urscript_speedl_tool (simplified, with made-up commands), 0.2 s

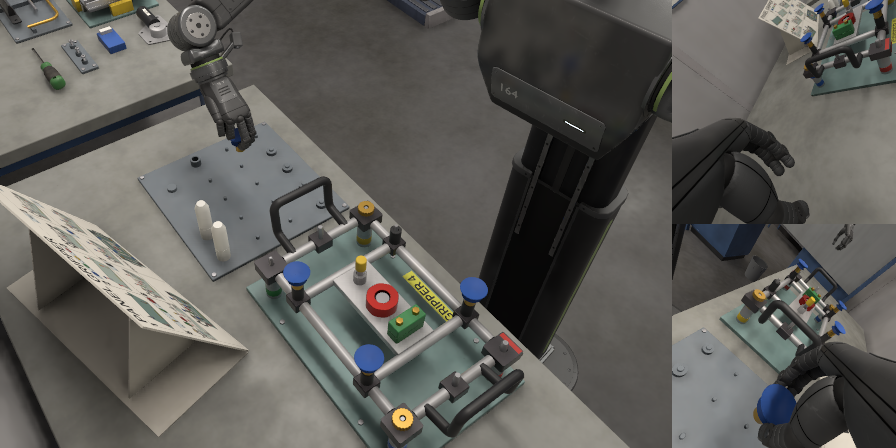R -167 777 875, -1 100 0, 61 1 -80, 28, tips 13 17 104, 20 58 105, 6 57 105, -9 34 51, -18 34 46. L 459 708 186, 0 100 0, 100 0 -9, 32, tips 12 -17 104, 20 -61 106, 5 -62 105, -8 -34 55, -18 -33 50. Base. Camera 943, 1 76 65, 100 -1 0

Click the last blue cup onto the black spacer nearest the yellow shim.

right: speedl(in_tool([0.073, 0.215, -0.078, 0.00, 0.00, -0.16]), a=5)
right: rq_move(215)
right: set_thumb([0.000, 0.000, 0.000])
right: set_index([0.000, 0.000, 0.000])
right: set_middle([0.000, 0.000, 0.000])
right: set_ring([0.000, 0.000, 0.000])
right: set_little([0.000, 0.000, 0.000])
left: speedl(in_tool([0.000, 0.000, 0.000, 0.00, 0.00, 0.00]), a=5)
left: rq_move(153)
left: set_thumb([0.000, 0.000, 0.000])
left: set_index([0.000, 0.000, 0.000])
left: set_middle([0.000, 0.000, 0.000])
left: set_ring([0.000, 0.000, 0.000])
left: set_little([0.000, 0.000, 0.000])
set_base([0.000, 0.000, 0.00])
